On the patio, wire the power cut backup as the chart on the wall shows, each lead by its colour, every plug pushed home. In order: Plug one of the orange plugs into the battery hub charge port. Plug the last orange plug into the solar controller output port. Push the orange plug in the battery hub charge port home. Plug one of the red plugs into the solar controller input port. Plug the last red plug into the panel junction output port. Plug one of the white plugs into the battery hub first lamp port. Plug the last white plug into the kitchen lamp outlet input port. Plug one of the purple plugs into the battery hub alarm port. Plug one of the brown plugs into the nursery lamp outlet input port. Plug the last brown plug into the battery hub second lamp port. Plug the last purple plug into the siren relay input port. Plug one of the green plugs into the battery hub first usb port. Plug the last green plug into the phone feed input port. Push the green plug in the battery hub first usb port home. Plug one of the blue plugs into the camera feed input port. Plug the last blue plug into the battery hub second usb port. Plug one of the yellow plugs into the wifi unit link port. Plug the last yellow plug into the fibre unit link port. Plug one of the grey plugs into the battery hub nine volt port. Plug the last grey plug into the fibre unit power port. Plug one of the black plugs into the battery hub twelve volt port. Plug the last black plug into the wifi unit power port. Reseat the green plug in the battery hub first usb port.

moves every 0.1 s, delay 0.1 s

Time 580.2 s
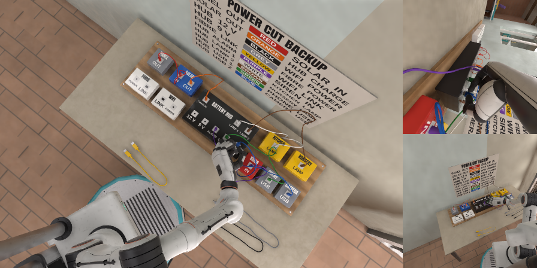C581 R534795288561543566426501568001t524549655i526580657m509564589r486561580l469560572e460682205

R500504499500496500500t503516492i503486492
R500505499500496500500t503518491i503484491
R500506499500496500500
R500505499500495500500
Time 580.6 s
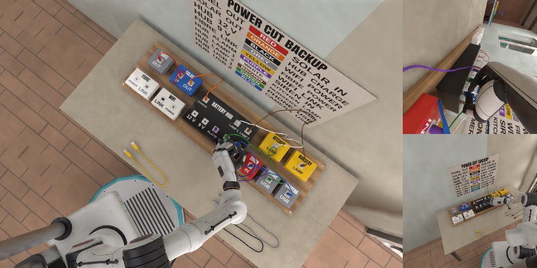C581 R535795288557543570423501563001t524550655i526580657m509564589r486561580l469560572e462683205

R500505499
R500506500500501501500
R499506500
hold
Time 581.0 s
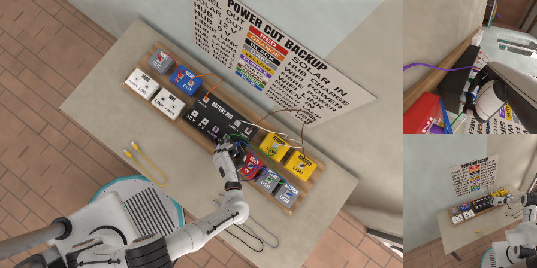C581 R535795288556543571421501562001t523550655i526581657m509564589r486561580l469560572e463685204

hold
hold
hold
hold
hold
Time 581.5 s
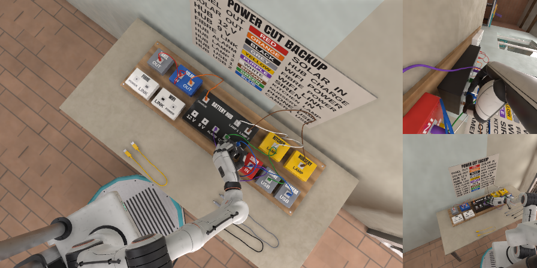C581 R534796288556543571421500562000t524551655i526580657m509564589r486561580l469560572e463685205

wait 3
R499505499
R499505499501501499500
R499505499501502499500
R499505499
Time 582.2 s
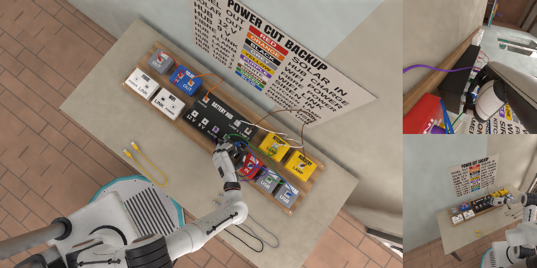C581 R534796288557542571422501562000t524551655i526580657m509564589r486561580l469560572e463685204

R498505499500502500500
R498505499500503500500
R499505500500503500500
Rt505517492
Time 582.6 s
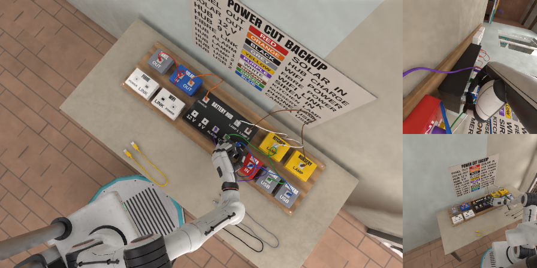C581 R534796287560541569424501565000t523551655i526580657m509564589r486561580l469560572e462684205

hold
hold
R499505500
hold
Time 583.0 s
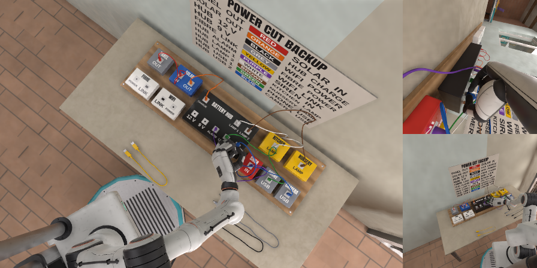C581 R534796287560541568425501566000t524551655i526580657m509564589r486561580l469560572e462684205

hold
R499501500t503509496i502492496
Rt501500500i500499500
R500500500500498500500t500499500i500501500
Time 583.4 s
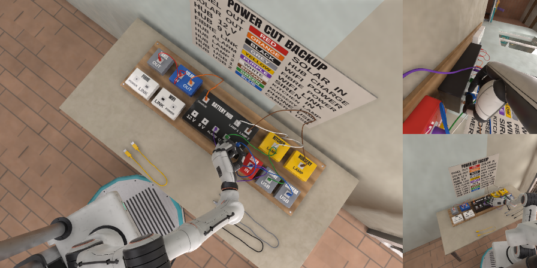C581 R534796287560541568425501566000t524550655i526580657m509564589r486561580l469560572e462683205

R501499501500496500500t499498500i499502500
R503497502500494500500t499497500i499503500
R504496502500492500500t499497500i499504500
R504498502500491500500t500493501i499508500m500499506r500497504l501497503
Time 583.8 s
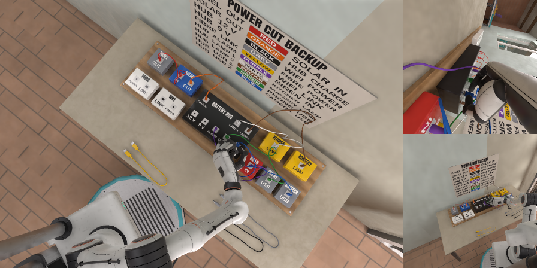C581 R535795288555541572420501560004t524548655i525582657m509564589r486561580l469560572e463684204

R504500502500491500500t500495500i499506500m500498510r500496505l500498504
R503500502500494500500t501499500m500498511r500498509l501497508
Rt501502499i500503500m499500508r500500506l501499505
Rm499500503r500500504
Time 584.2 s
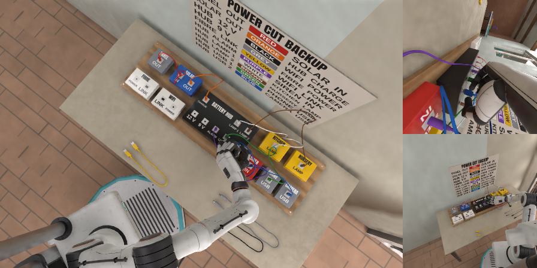C581 R536794289547542578414501551010t524543655i525588657m509561600r486558587l469556579e467688204

Rm500500503r500500503l500500502
Rt500504500i500499501m500500503r500499505l501499505
Rt500505500i500496501
Ri500496500
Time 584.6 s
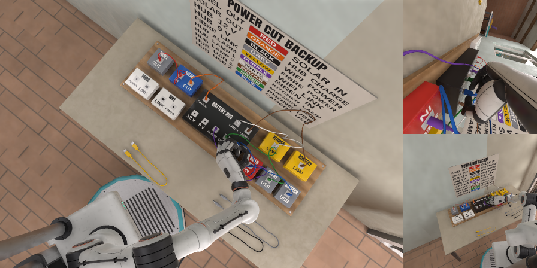C581 R536794289547542578414501551006t525547655i525588657m509561605r486557593l470555584e467688204

Rt500503500i500495500
Rt500498500i501495500
Rt500500499i500497499l500500499
Rt501507496i501493495m500500497r500501496l500501497
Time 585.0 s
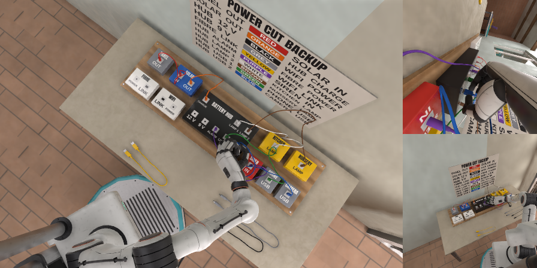C581 R536794290547542578414501552003t525548655i526583658m509561605r486557594l470555585e466688205

Rt501514493i502488492m500500495r500500496l501500496
Rt502515493i503487492r500500496l501501496
R500500499t502515494i503486494m500500495r500500496l501501496
Rm500500496r500500496l501501496
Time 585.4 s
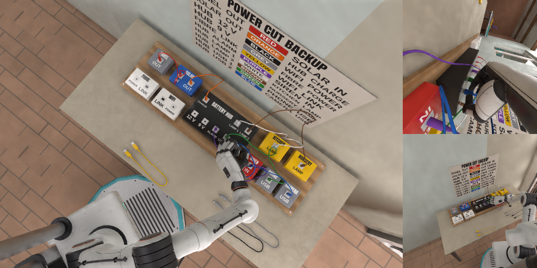C581 R536794290547542578414501552000t525551653i526582655m509561600r486557589l471556580e466688205

Ri502486493m500500496r500501496l500501497
Rm500500496r500501496l500500497
Rm500500496r500501496l500501497
Rm500500496r500501496l500501497
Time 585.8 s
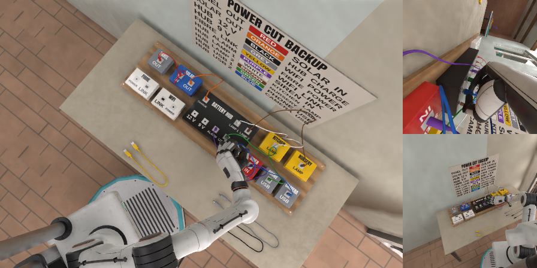C581 R536794289547542578414501552000t525551654i526582656m509562594r486558584l470557576e466688205

Rm500501496
Rr499502498l500501498
hold
Rm500502499r499502498l500501499
hold
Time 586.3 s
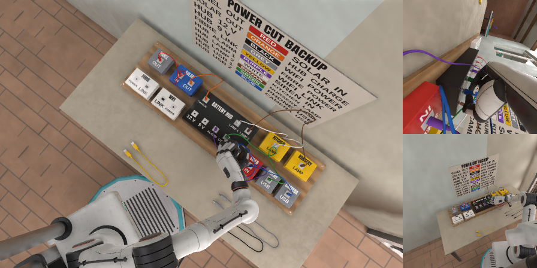C581 R536794289547542578414501552000t525551654i526582656m509564589r485560580l469559572e466688205

hold
R499500500
hold
hold
hold
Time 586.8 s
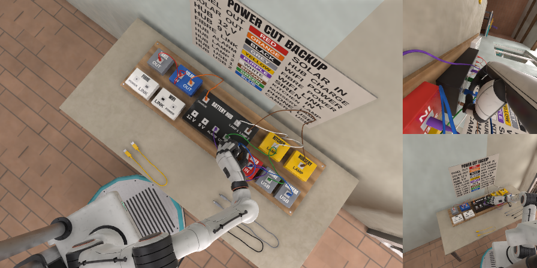C581 R536794290547541578414501552001t525551654i526582656m509564589r485561579l469559572e466688205

hold
R500503499
R500506499
R499508499
R499509499
hold
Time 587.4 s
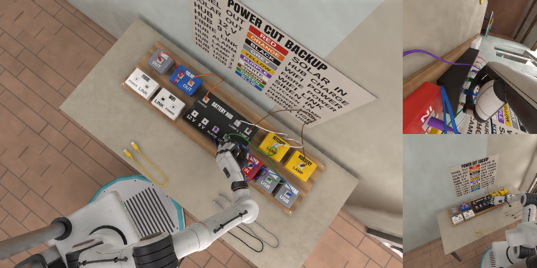C581 R536794290548541578414501552001t524551653i526582656m509564589r485561579l469559572e467689205

hold
R500507499
R500508499
hold
hold
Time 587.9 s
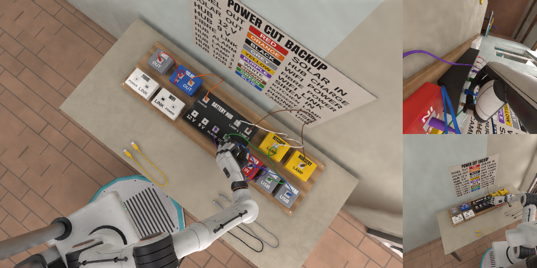C581 R536795289547542578414501552001t524551653i526582656m509564589r485561579l469559572e467689205

R499506499
R499507499
hold
R500507500
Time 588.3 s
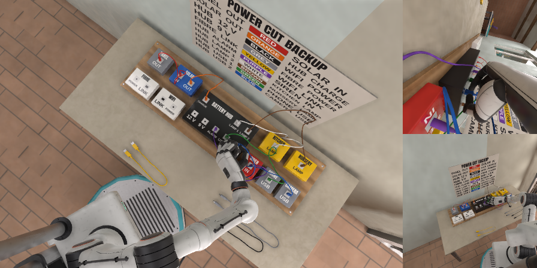C581 R536796289548541578414501552001t524551653i526582656m509564589r485561579l469559572e467689205

R500508500
hold
hold
R500501500t503513495
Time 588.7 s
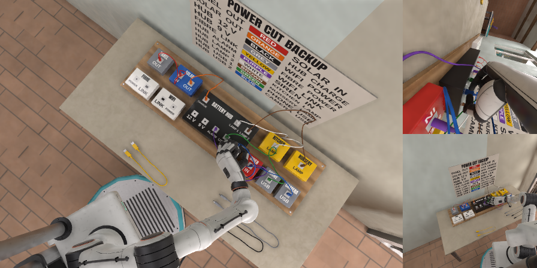C581 R536796289547541578414501552001t524551653i526582656m509564589r485561579l469559572e467689205

R499503499t501506498i501493497
R499505499t499500500i500499500
R498503498t499499500i500501500
R498501497t500499500i500501500
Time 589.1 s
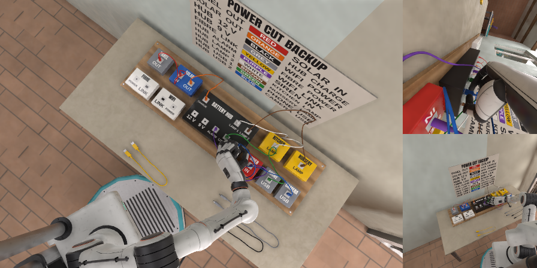C581 R536796289547542578415501552002t524551654i526583656m509564589r485561579l469559572e467689205

R497499496t501498499i500502499
R495498494t501497500i500503499
R493498491t500496500i500503499
R492499490i499503500m500498505r500498503l500499502
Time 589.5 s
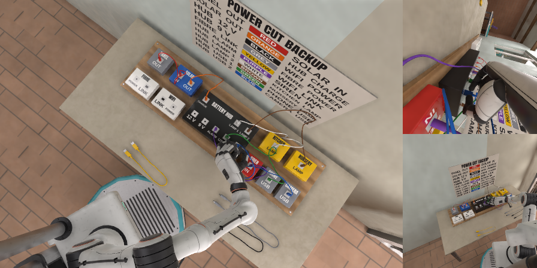C581 R535795288547542578414501552006t524548653i525586656m509564589r485561579l469559572e466688204

R492497489t500498501i499502501m500499508r500497509l501497508
R491496487m500499508r500499507l500498505
R491493486m500500509r500499504l501497505
R491492487m500499507r500500503l501498504
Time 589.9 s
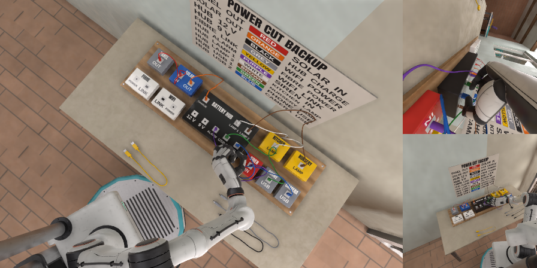C581 R531793283548541578415501552010t524544654i525589656m509563597r485558587l469557578e464685201

R494495492m500499505r500501504
R498499497m500500503r500500503l501500503
Rr500500503
Rt501499500l500501502
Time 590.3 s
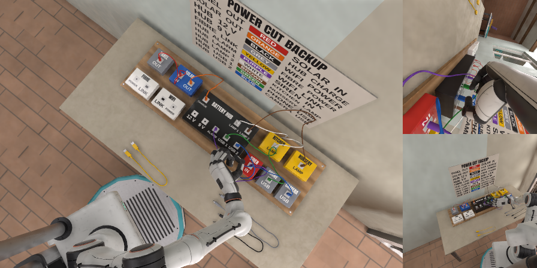C581 R529791279548542578415501552010t524544655i525589657m509561604r486558591l470555582e462682199

Rr500499502 B499500500
B492497500
B478491500
B464486500
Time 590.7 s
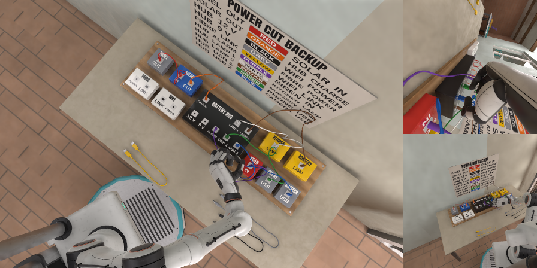C581 R528791278547542578414501552011t525544655i525589657m509562605r486557593l470556584e461682198

R498500498501500500500 B454482500
B451481500
B454482500
B462485500
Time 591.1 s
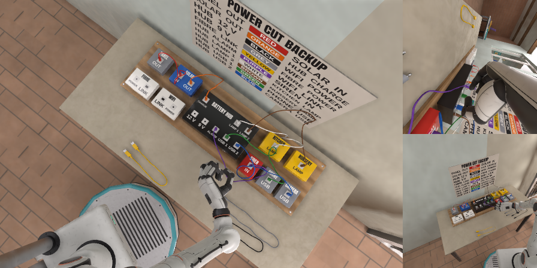C581 R516791263547541578414500552011t525544655i525589657m509562605r486557594l470556584e449682183

B475491500
hold
hold
hold
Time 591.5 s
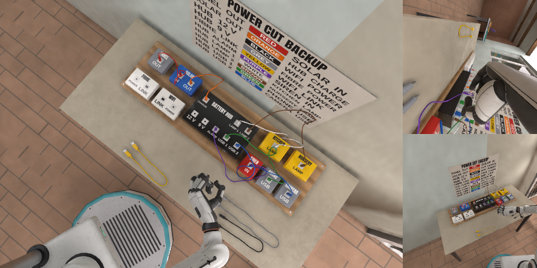C581 R508790253547541578414500552011t525544655i525589657m509562605r486557594l470556584e441682173

hold
R499500500t500501500
R497500501500501502500
R494500502500503504500
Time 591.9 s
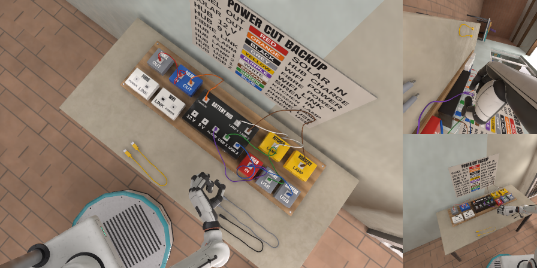C581 R508791254547541578414500552011t525544655i525589657m509562605r486557594l470556584e442682174

R489501505500506506500
R485500508500509509500
R479499510500510512500
R477497511500511513500
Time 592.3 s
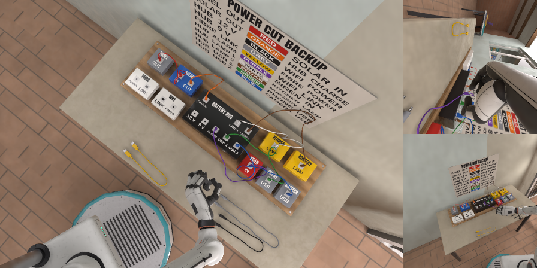C581 R504791256550546574420493559010t525545655i525589657m509562605r486557594l470556584e438679175

R476497512500512514500
R475497512500512514500
R474498512500511514500
R475498512500511514500
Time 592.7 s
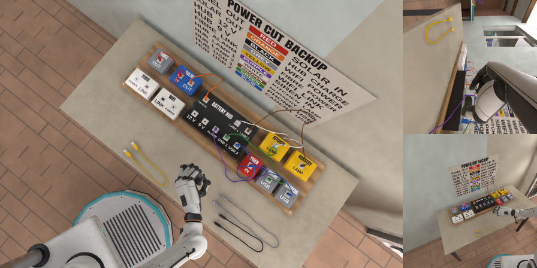C581 R494790261551557564435477572010t525545654i525589657m509562605r486557594l470556584e429673177

R474499513500511514500
R473499514500510514500
R473499513500510514500
R473498512501511514500
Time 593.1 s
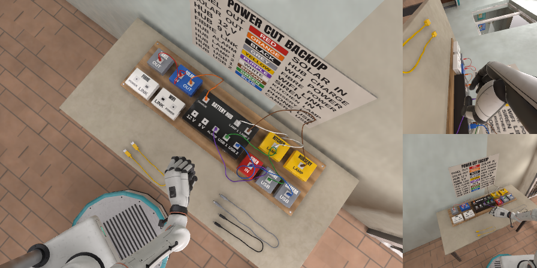C581 R483789266548569555454466582010t525545654i525589657m509562605r486557594l470556584e420668179

R472499511501511514500
R471501511500510514500
R472503509500510514500
R474504507500510514500
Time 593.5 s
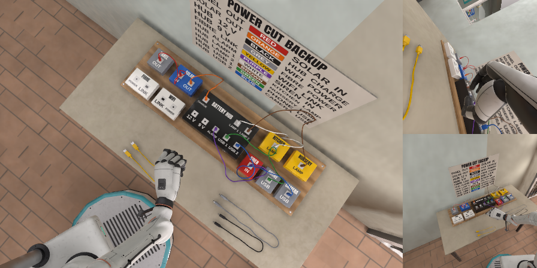C581 R470789271540578548477458588010t525545654i525589657m509562605r486557594l470556584e411664180

R475506506500510515500
R474508506500510515500
R474508505500510514500
R473507505499510515500
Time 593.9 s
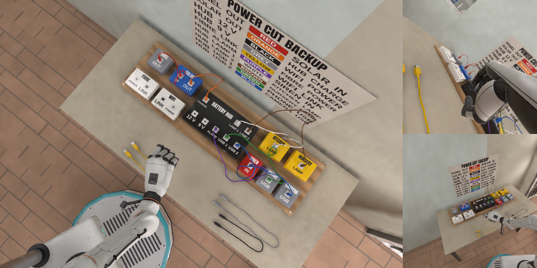C581 R459792274529586542501456590010t525545654i525589657m509562605r486557594l470556584e404662181

R473507506499510515500
R473507506499510515500
R474507505499510514500
R473508503499510515500
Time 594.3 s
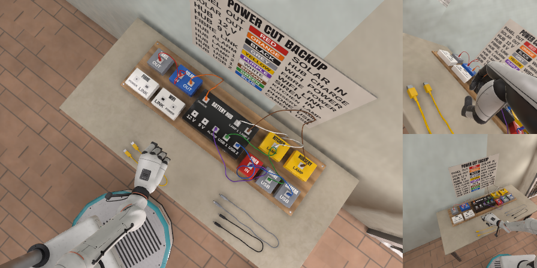C581 R446795276514592537525461588010t525545654i525589657m509562605r486557594l470556584e399661181

R471510502499510515500
R470511502498510515500
R469515502497509515500
R468518501496508515500
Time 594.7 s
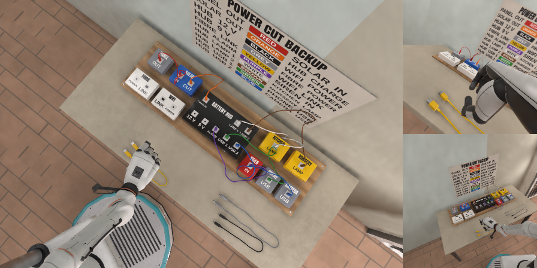C581 R433798277499594534547471583010t525545654i525589657m509562605r486557594l470556584e395661182

R468518500496508513500
R472516499496507511500
R478512498497504509500
R486508498498502506500
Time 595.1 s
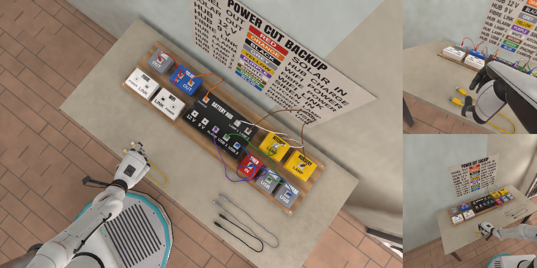C581 R419805277484594529561487578010t525545654i525589657m509562605r486557594l470556584e393661185

hold
hold
R500501499500500500500
hold
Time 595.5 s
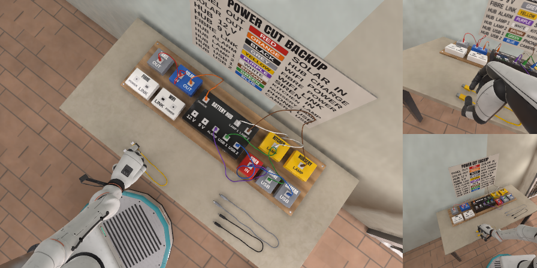C581 R415807277479594528563491577010t525545654i525589657m509562605r486557594l470556584e392661186

R500501500
hold
hold
hold
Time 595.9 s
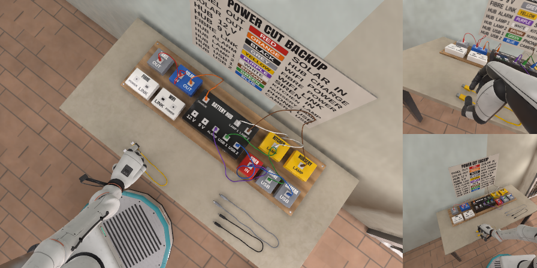C581 R415807277479594528564491577010t525545654i525589657m509562605r486557594l470556584e392661186

R501502500
hold
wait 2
R500502500
R499504500
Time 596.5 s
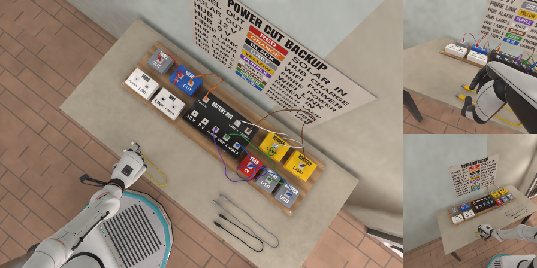C581 R415807277479594528563491577010t525545654i525589657m509562605r486557594l470556584e392661186

R499507500500501500500
R499510500
R498512502500502500500
R498513503
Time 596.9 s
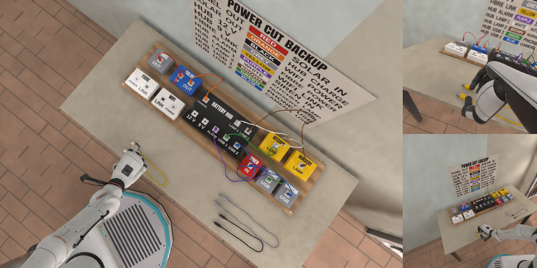C581 R415810277480594528564491576010t525545654i525589657m509562605r486557594l470556584e393662189

R498513502500502500500
R499512501
R499511500500502500500
R499509501
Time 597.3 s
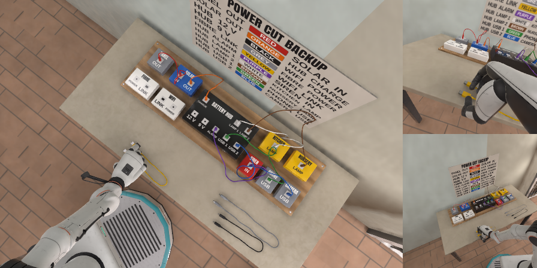C581 R414815278480594528566492575010t525545654i525589657m509562605r486557594l470556584e394665195

R499507500
R500505500
R500503500
hold
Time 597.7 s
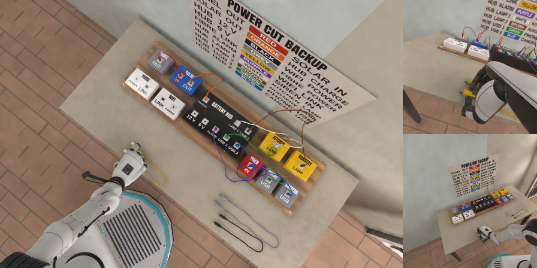C581 R414817279480594528567492574010t525545654i525589657m509562605r486557594l470556584e395666198

hold
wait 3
R500502499
R500503499
hold
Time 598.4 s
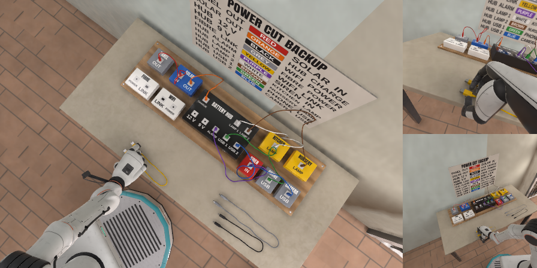C581 R414818279481594528567492574010t525545654i525589657m509562605r486557594l470556584e395667198

R500502500
R500502500
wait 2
R500503500
hold
R500502499
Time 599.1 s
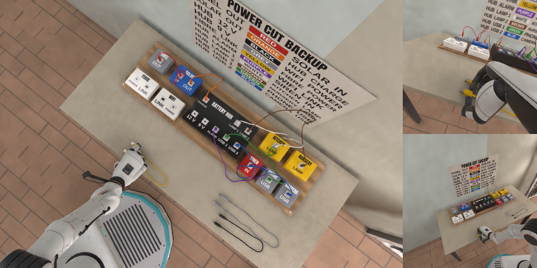C581 R414818279481594529567491574010t525545654i525589656m509562605r486557594l470556584e395667199

R500502499
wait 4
Rt500504500i501495500
hold
Rt500504500i501495500
R500502500t499503500i500495500
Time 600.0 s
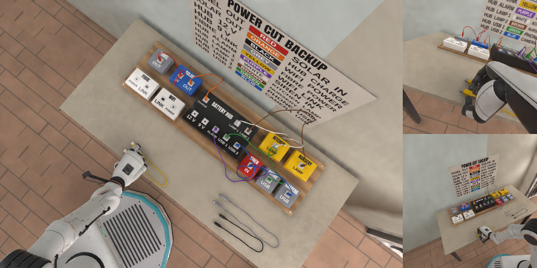C581 R414818279481594529567491574005t525547655i526586656m509562605r486557594l470556584e395667199

R500502500i500495500
Rt500499500i500499500
Rt501501498i501498498m500500499r500500499l500500499
R500502499t501505497i501495497m500500495r500500496l501500496
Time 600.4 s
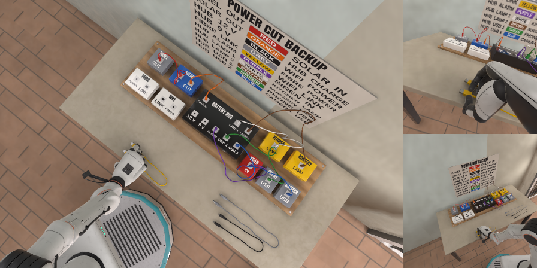C581 R414818279481594529567491574002t524549655i526583657m509562605r486557594l470556584e395667199

Rt501506497i501494497r500500496l501501496
Rm500500495r500500496l501501496
Rt501506498m500500496r500500496l501501496
Rt500504499i500498499m500500496r500501496
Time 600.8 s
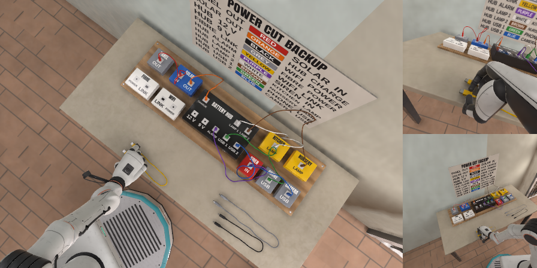C581 R414818279481594529567491574001t525549654i526581656m509562599r486557589l470556580e395667199

Rt500503500i500498500m500500496r500501496l500501497
R500502500m500500496r500501496l500501497
Rm500501497r500501497
Rt501503498m500501498r500502498l500501498
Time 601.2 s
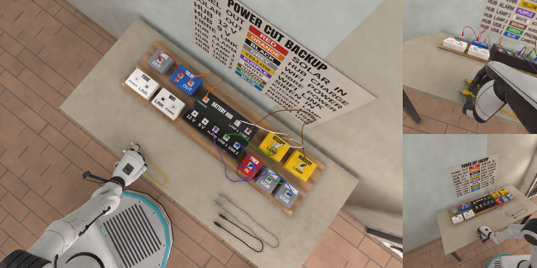C581 R414818279481594529567491574001t524550655i526582656m509562594r486558584l470558576e395667199

Rt501504498i501496498m500501498r500502498
Rt501505498i501495498m500501497r499502498l500501498
Rt501506498r499502498
R500501500t501506497i501494497
